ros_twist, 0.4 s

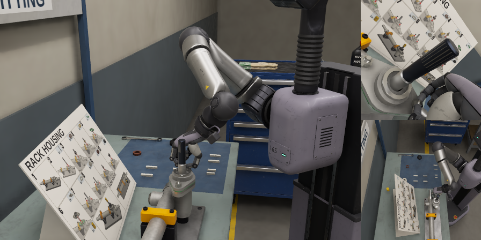R 385 -56 137, 0 0 -100, 70 -71 0, 0, tips 14 29 90, 16 45 91, 6 37 56, -9 34 50. Base. Camera 782 759 572, -41 -86 -31, -90 43 -1

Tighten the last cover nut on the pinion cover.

twist: {linear: {x: -0.001, y: 0.002, z: 0.000}, angular: {x: -0.01, y: 0.00, z: -0.82}}
gripper: {position: 0.000}
thumb: {thumb_x: 0.000, thumb_y: 0.000, thumb_z: 0.000}
index: {index_x: 0.000, index_y: 0.000, index_z: 0.000}
middle: {middle_x: 0.001, middle_y: 0.001, middle_z: -0.003}
ring: {ring_x: 0.000, ring_y: 0.001, ring_z: -0.003}
cmd_vel: {linear: {x: 0.000, y: 0.000}, angular: {z: 0.000}}
